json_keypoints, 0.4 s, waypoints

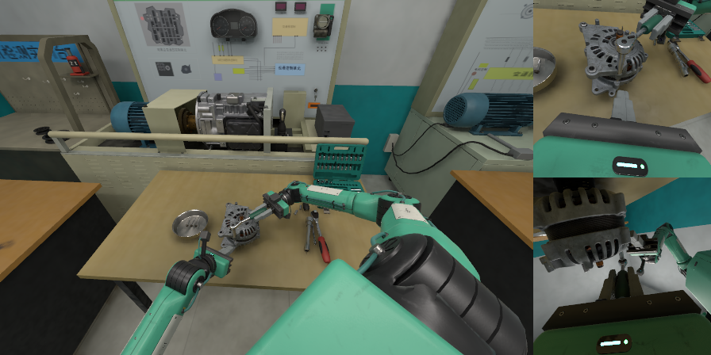R 530 -370 151, 11 99 -6, -99 11 1, 21. L 506 -232 98, 32 -76 -57, -92 -39 0, 0. Camera 119 -61 735, 59 -52 -62, -67 -75 0
{"right": {"points": [517.1, -488.8, 158.2, 550.1, -371.8, 151.1, 509.6, -367.5, 151.4]}, "left": {"points": [468.1, -141.5, 166.7, 497.3, -236.1, 98.2, 515.7, -228.3, 98.2]}}

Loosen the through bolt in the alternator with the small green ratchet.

{"right": {"points": [453.3, -472.1, 158.8, 511.5, -367.0, 151.2, 493.3, -358.8, 151.4]}, "left": {"points": [468.9, -140.8, 166.4, 498.1, -235.3, 97.8, 516.5, -227.5, 97.8]}}
